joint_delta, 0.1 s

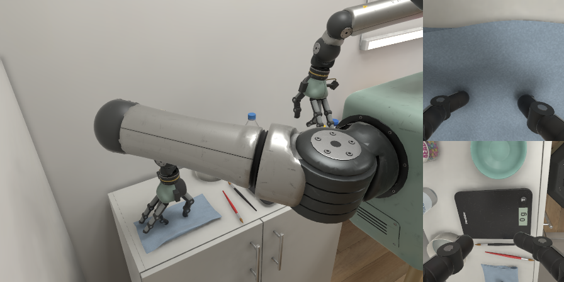R joints 130 39 -122 115 -62 20 -13, 519 -161 1055, 14 14 -98, -99 2 -14, 40, tips 0 -29 145, 23 103 129, 0 28 146, -23 102 129. L joints 100 43 -127 90 -60 7 -135, 556 318 824, 1 0 -100, -2 -100 0, 48, tips 0 34 145, 23 -102 129, 0 -32 147, -23 -103 129. Torso joints 729. Camera -175 542 1510, 78 -39 -49, -48 -88 -5

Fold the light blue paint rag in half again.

R500500500499500500500499t500500500i500500500m500500500r500500500 L491497499495508496499501t500500500i500500500m500500499r500500500
